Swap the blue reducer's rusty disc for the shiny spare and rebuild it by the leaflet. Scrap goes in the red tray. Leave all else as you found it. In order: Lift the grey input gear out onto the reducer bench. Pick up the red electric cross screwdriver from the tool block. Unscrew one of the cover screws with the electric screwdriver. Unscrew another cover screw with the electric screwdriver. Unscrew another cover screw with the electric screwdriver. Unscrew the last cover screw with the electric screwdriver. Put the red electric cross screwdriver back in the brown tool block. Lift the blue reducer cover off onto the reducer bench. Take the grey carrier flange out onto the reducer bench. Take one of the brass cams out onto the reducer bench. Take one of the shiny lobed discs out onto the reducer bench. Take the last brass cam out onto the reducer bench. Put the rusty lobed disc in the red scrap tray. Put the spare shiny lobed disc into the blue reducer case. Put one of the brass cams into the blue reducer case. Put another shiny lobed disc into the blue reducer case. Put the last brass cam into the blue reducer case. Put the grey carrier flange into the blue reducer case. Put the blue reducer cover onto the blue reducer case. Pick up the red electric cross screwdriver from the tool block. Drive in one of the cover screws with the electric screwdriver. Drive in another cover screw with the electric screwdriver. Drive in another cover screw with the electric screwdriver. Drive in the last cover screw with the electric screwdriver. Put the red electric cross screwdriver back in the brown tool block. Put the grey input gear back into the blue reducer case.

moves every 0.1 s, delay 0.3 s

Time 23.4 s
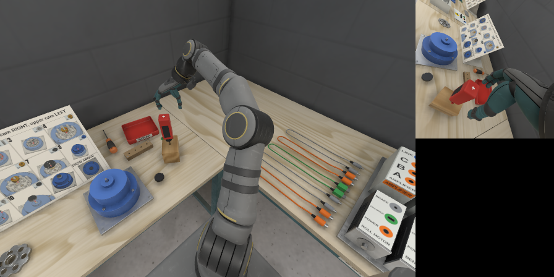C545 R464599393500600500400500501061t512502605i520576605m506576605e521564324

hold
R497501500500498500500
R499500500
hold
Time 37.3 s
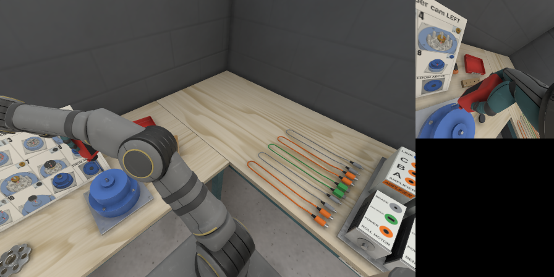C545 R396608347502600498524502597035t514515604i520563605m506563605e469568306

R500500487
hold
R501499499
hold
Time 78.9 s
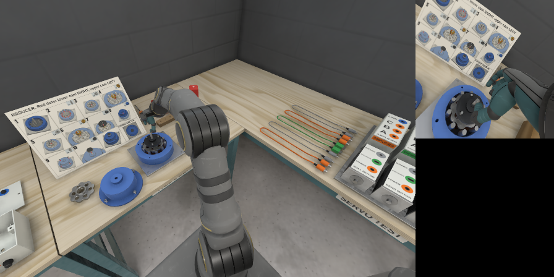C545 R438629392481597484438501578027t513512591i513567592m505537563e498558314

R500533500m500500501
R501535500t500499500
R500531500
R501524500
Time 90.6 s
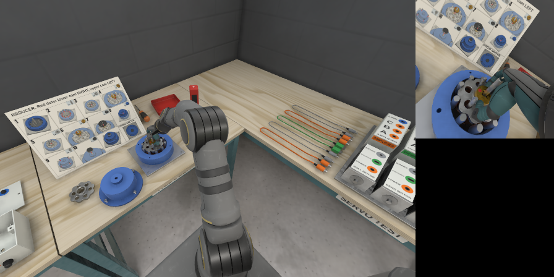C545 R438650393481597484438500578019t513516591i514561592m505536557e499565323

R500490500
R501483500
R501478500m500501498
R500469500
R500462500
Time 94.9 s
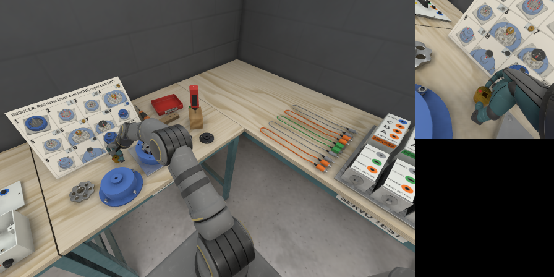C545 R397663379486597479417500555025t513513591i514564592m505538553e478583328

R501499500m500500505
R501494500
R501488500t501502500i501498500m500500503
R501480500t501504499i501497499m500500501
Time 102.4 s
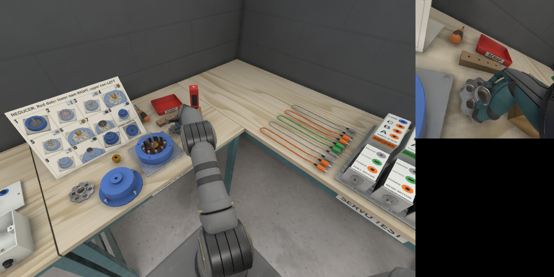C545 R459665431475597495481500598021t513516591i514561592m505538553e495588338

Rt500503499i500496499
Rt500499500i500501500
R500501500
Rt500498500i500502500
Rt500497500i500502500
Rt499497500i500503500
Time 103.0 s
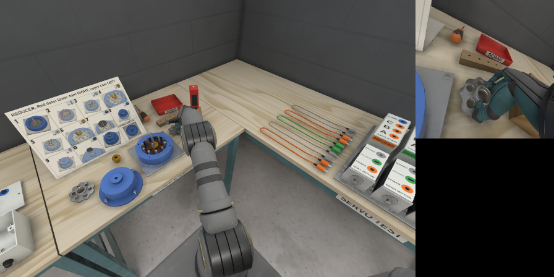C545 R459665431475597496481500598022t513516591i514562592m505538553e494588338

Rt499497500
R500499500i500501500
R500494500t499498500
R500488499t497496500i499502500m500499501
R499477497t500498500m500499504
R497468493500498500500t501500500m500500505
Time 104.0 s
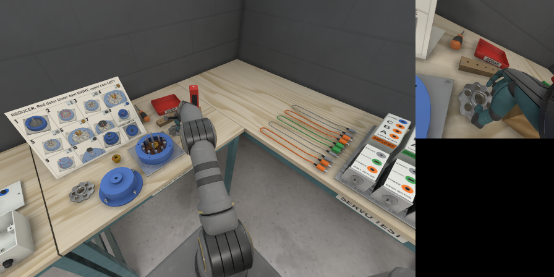C545 R458657429475597495480500598030t512510591i513568592m505537557e494584336

R479456461499485500500
R478459459499483500500m500500501
R476463456500482500500
R475467455500481500500
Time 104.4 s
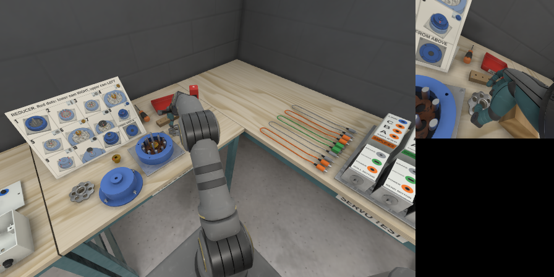C545 R453642419476597493468499595029t513510591i513568592m505536561e496572329

R475474455499482500500
R478481459499484500500
R483489468499488500500
R489494479
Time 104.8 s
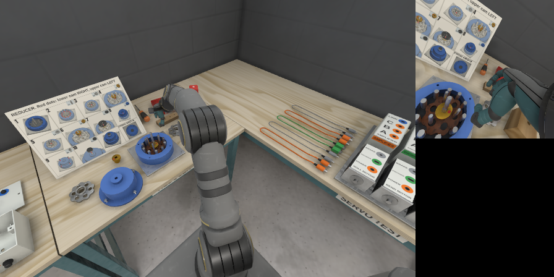C545 R444629404478597488449499586029t513510591i513568592m505537562e498562320

R494497489499496500500
R497499496
hold
hold
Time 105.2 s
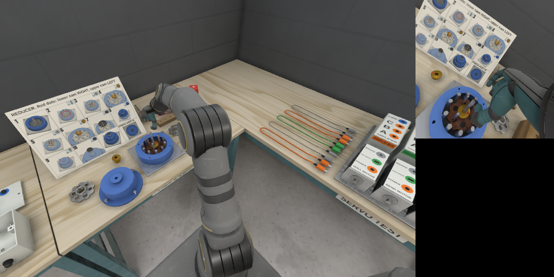C545 R439625393480597485438499579029t513510591i513568592m505537562e499558314

hold
R500505500
R500511500
R500522500
R501531501501500499500
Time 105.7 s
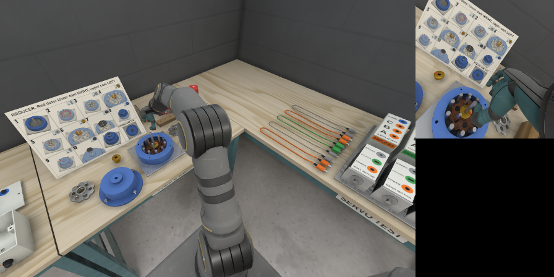C545 R438625393480597484437500578029t513510591i513568592m505537562e499558314

R501538501
R501541501
R500541500
R500540500
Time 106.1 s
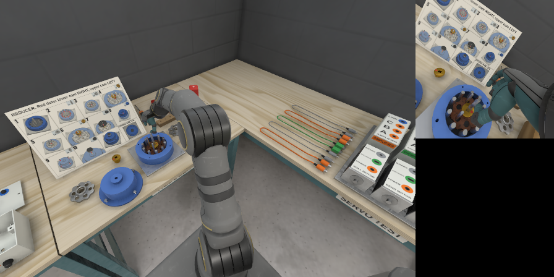C545 R438631393480597484437500578029t513510591i513568592m505537562e499559316

R500537500
R500533500
R500525500e499510510
R500518500e499507507
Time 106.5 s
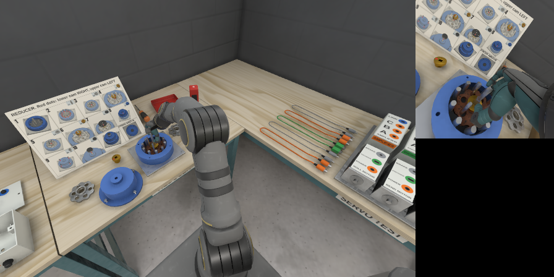C545 R439645393481597485437500578029t513510591i513568592m505537562e499563321

Re498504503
hold
R499501499500500500500
Rt500503500i500497500
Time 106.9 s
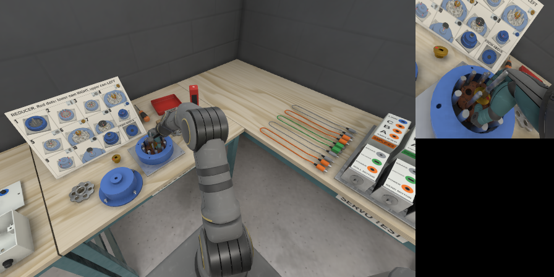C545 R439655393481597485438500578029t513510591i513568592m505537562e499567325

Rt501505500i501495500
Rt501506500i501495500
Ri501495500
Ri500495500
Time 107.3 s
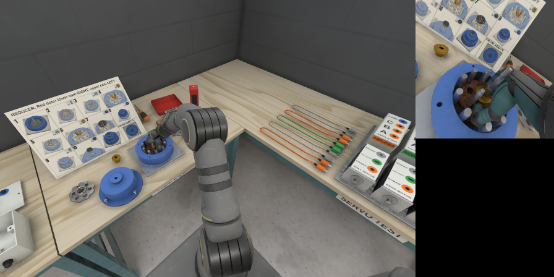C545 R439656393480597484438500578028t513511591i513567592m505537562e499567325

Rt500497500i500499500
Rt500502499i501496498m500500499
Rt500507498i501492496m500500497
Rt501510498i502489496
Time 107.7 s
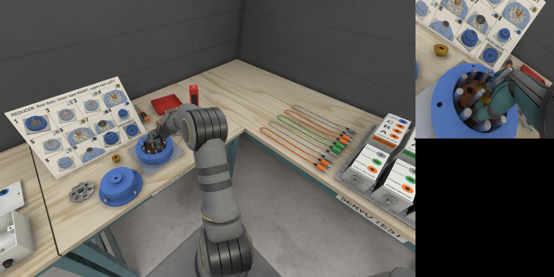C545 R439656393480597484438500578021t513516591i514562592m505537562e499567325

Rm500500497
Rt501510497i502488496m500500497
hold
Rm500500497
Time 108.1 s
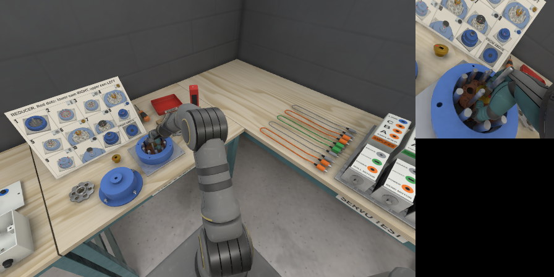C545 R439656393480597484438500578019t513516590i514561591m505537559e499567325

hold
R500498499
R499495499m500500498
R499490499
R499483499
R499476499m500501499
R499468499
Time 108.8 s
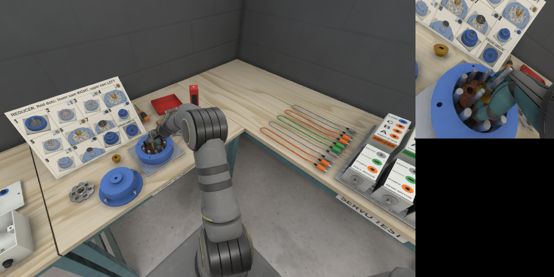C545 R439656393480597484438500578019t514517590i514561591m505537555e499567325

R500460499
R499456499
R500454500
R499457500
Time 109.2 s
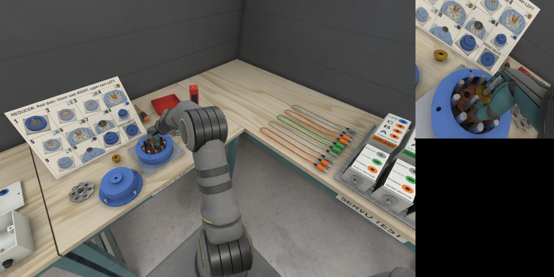C545 R439650393481597484438500578020t513517591i514561591m505537553e498564322

R498461499
R493472497500498500500
R486482494500496500500
R475495489500493500500
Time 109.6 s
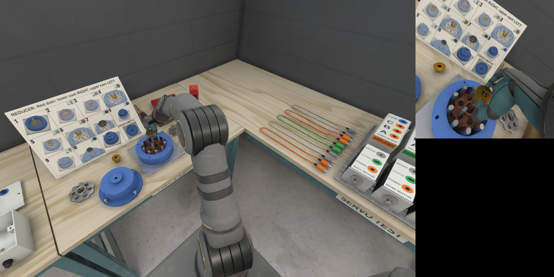C545 R439635393481597484438500578020t513517591i514561591m505538553e498560316

R464506483500491500500
R454516478500490500500
R448523476500490500500
R446527475500491500500
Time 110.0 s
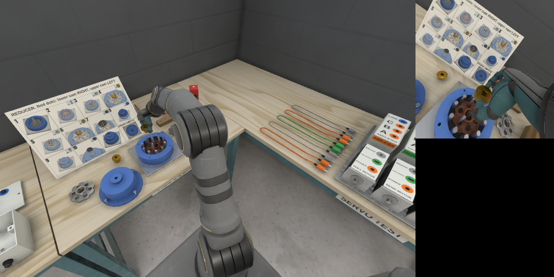C545 R434627391481597484435500576020t514517591i514561591m505538553e497559314

R445530475500491500500
R446531474500491501500
R446532475500491501500
R447533475500491501500
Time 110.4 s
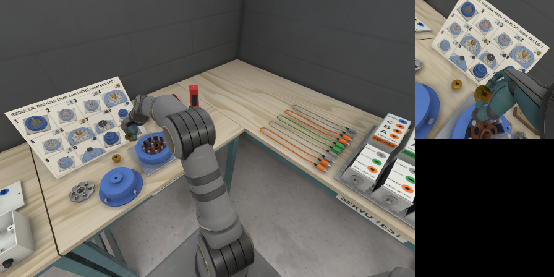C545 R418634383484597481426501567020t514517591i514561591m505538553e490562317

R448534476500491500500
R453533478500491500500
R459531481501491500500
R471526487501493501500
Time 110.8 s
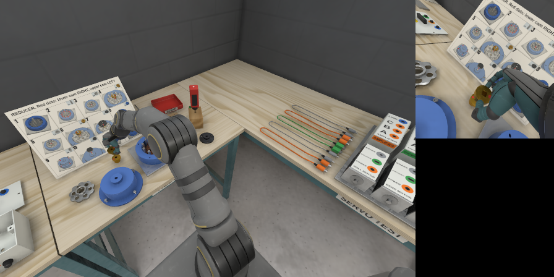C545 R399646374486597479419500559020t514517591i514561591m505538553e481571320

R482522492501495501500
R493518497500497501500
R498515499
hold
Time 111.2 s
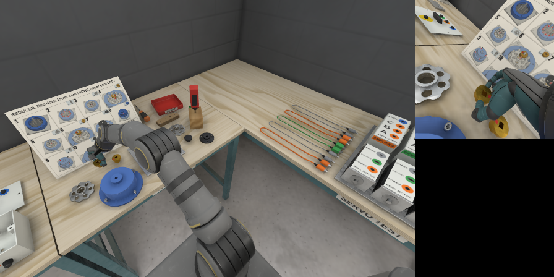C545 R384657367488597478413501550020t514517591i514561591m505538553e471582322

hold
R501500500
hold
hold
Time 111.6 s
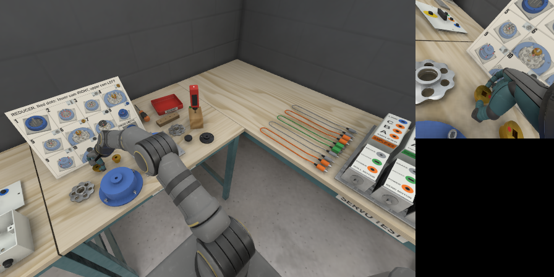C545 R382663366488597478412500548020t514517591i514561591m505538553e470586323

Rt500508498i501491497
Rt500503499i500497499
Rt500499500i500501500
Rt500498500i500501500
Rt500497500i500501500
Rt500497500i500502500
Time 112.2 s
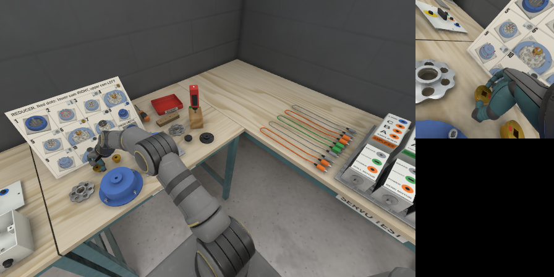C545 R382663366488597478412500548020t514517591i514561591m505538553e470586323

Rt498495500i499506500m500500501
Rt498497500m500499505
Rt500498500i500503500m500500505
Ri500501500m500500505
R500499500m500500505
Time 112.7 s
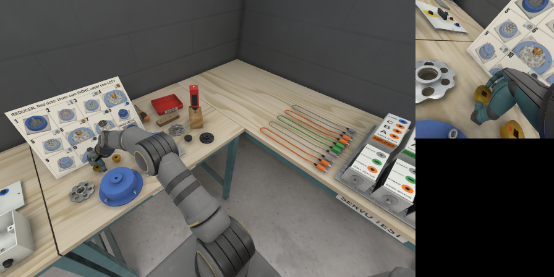C545 R382663366488597478412500548026t513512591i513565592m505538553e470586323

R500493500
R500486501t500502500i500498500
R502479501500501500500t500504499i500497499
R506476503500502500500t500502500i500498500
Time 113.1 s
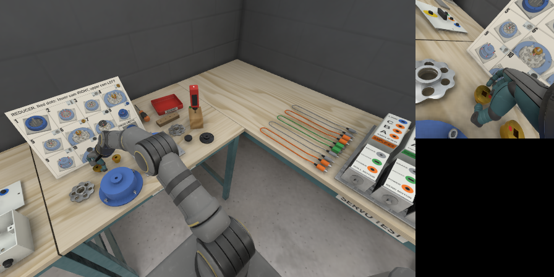C545 R382663366488597478412500548029t513511591i513568592m505537560e470586323

R516475507500504500500t500504499i500497499
R527475513500507500500t500499500i500500501
R540473519500509500500t500499500
R549470523500510500500i500501500
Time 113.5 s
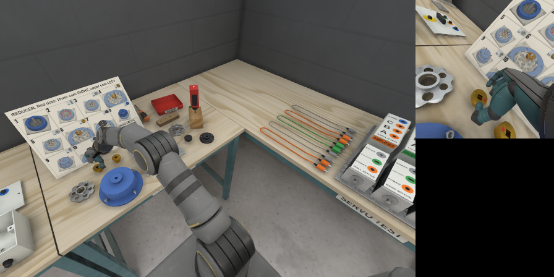C545 R383657366488597478413500548025t513513590i513566591m505537562e470583322

R555469526500510500500
R557469527500509499500
R558470527499509499500
R558471527499509499500
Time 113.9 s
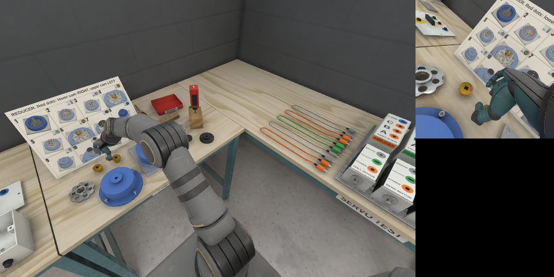C545 R394648372486597480418500557025t513513590i513566592m505537562e478573321

R558471527500510500500
R557471527500510500500
R554473525500510500500
R549476523500509500500
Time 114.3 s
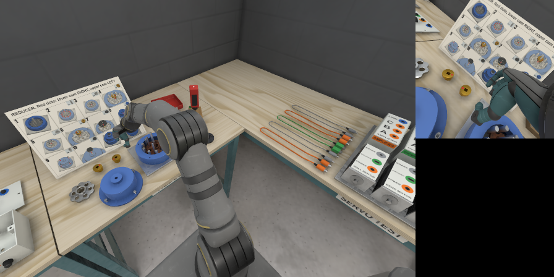C545 R414638381484597481424500566026t513513590i513566591m505537562e489564318

R537482517499508500500
R525487513500507499500
R513493507
hold
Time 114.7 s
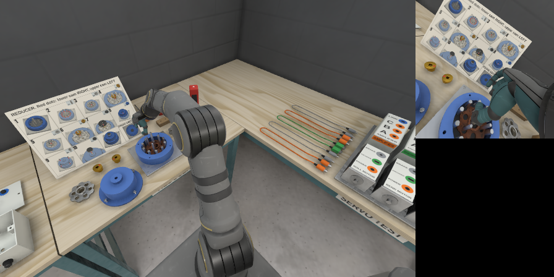C545 R432628390481597484433499574026t513513590i513566591m505537562e497559315

hold
hold
hold
hold
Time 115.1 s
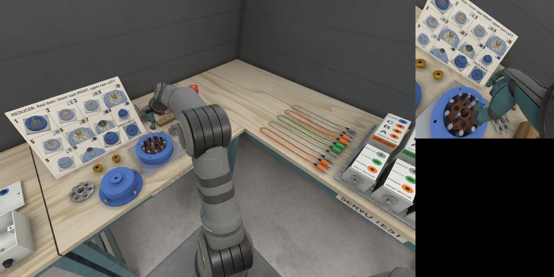C545 R439625393481597485437500578026t513513590i513566591m505537562e499558314

hold
hold
R499500500
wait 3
R501506500
R501512500
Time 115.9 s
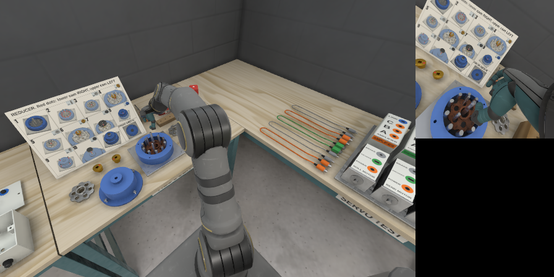C545 R439625393481597485437500578026t513513590i513566591m505537562e499558314

R501524501499500501500
R501533501
R501541501
R500544500
R500544500
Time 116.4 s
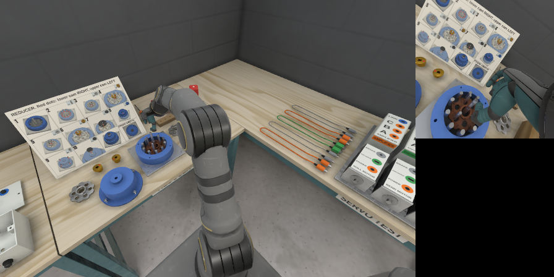C545 R439629393481597485437500578026t513513590i513566591m505537562e499559315

R500543500
R500539500
R500535500
R500527500
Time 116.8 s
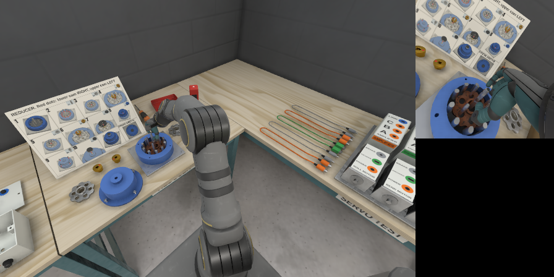C545 R439643393480597484437500578026t513513590i513566591m505537562e499563320

R500520500
R500511500
Rt501500500
hold
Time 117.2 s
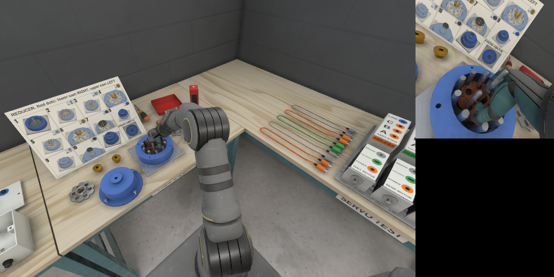C545 R439656393480597484437500578026t513513590i513566591m505537562e500567326

Rt500502500i500497500
Rt500504500i500495500
Rt500504500
Ri500495500
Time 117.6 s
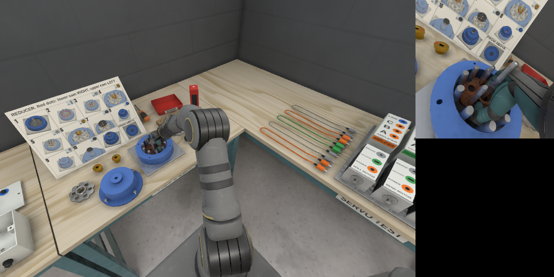C545 R439659393480597484437500578026t514513590i513566591m505537562e500569327

Rt499500500i500498500
Rt500505499i501493498m500500498
Rt501510498i502489496m500500497
Rt501511497i502489495
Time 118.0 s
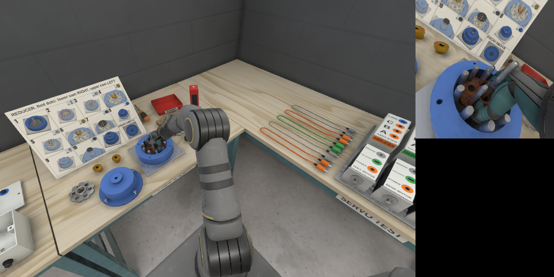C545 R439659393480597484437500578021t514516591i514562591m505537562e500569327

Rt501513496i502487495m500500497
Rt500509498i501490497
Rt501505499i501493499m500500497
Rt501506498i501493498
Rt501508498i501491497m500500498
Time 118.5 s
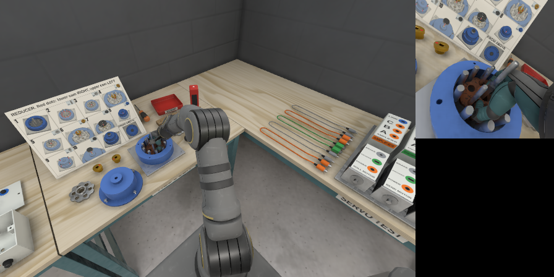C545 R439659393480597484437500578020t514516591i514561591m505537558e500569327

Rt500509498i501490497m500500498
R500499500t501511497i502488496m500500498
R501496500t501512496i502487495m500500498
R500492500t501513496m500501498
R500485500t501512496i502488495
R500479500t501513496i502487495
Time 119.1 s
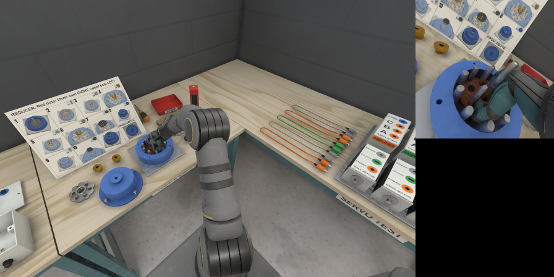C545 R439659393480597484437500578020t514516591i514561592m505537554e500569327

R500471500e493487485
R500464500e493485483
R500459501
R500457501
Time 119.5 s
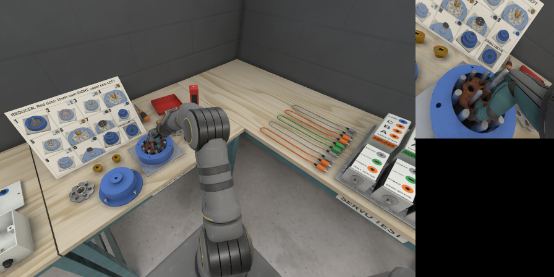C545 R439654393480597484438500578021t514516591i514561592m505538553e500567325

R501458501
R501461500
R501468503
R502477508
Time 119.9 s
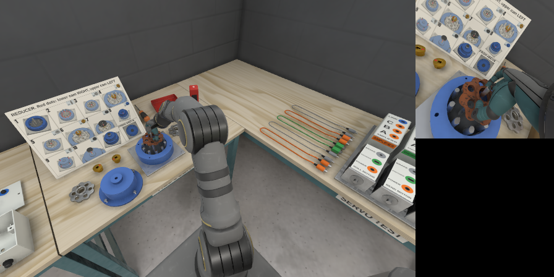C545 R439641393480597484438500578021t514516591i514561592m505538553e498562319

R503484519
R505489530
R507495540
R507500543
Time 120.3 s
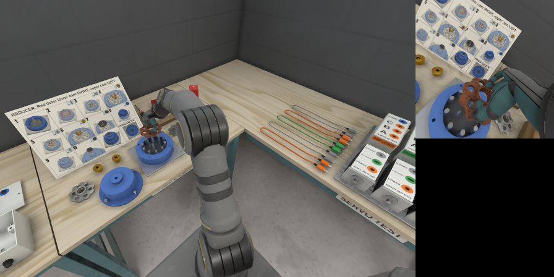C545 R439630394480597484437500578021t514516591i514561592m505538553e498560316

R506505536
R504505525
R502504513
R501501505
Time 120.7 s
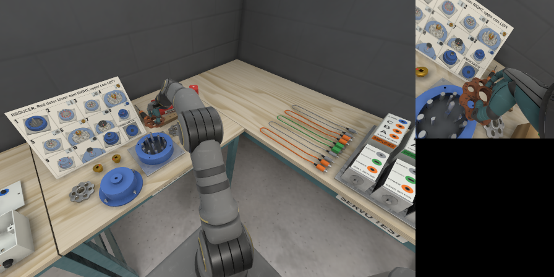C545 R441629408480597484437500578021t514516591i514561592m505538553e497566324

hold
hold
hold
hold
